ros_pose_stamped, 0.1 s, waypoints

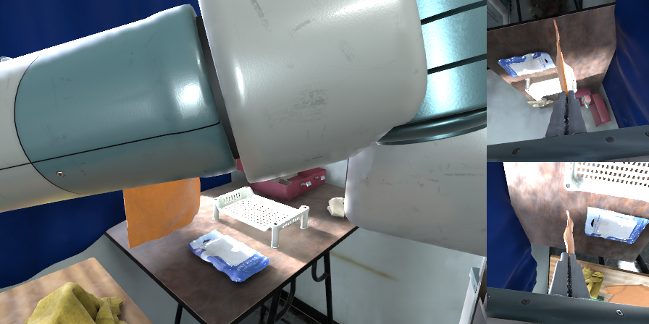R 585 -200 274, 18 38 -91, -96 26 -9, 3. L 642 13 280, -14 -73 -67, 96 -25 8, 3. Base. Camera 70 454 461, 47 -84 -27, -87 -49 1
right_pose: {position: {x: 0.5845, y: -0.1995, z: 0.2742}, orientation: {x: -0.601, y: 0.770, z: 0.093, w: 0.193}}
right_gripper: {position: 0.0029}
left_pose: {position: {x: 0.6422, y: 0.0127, z: 0.2796}, orientation: {x: 0.734, y: 0.544, z: -0.298, w: 0.277}}
left_gripper: {position: 0.0028}
base: {forward: 0.0000, left: 0.0000, turn_left: 0.000}

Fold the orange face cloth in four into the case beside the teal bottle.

right_pose: {position: {x: 0.5851, y: -0.1988, z: 0.2562}, orientation: {x: -0.600, y: 0.768, z: 0.098, w: 0.199}}
right_gripper: {position: 0.0000}
left_pose: {position: {x: 0.6422, y: 0.0124, z: 0.2616}, orientation: {x: 0.737, y: 0.540, z: -0.298, w: 0.279}}
left_gripper: {position: 0.0000}
base: {forward: -0.0004, left: -0.0004, turn_left: 0.000}
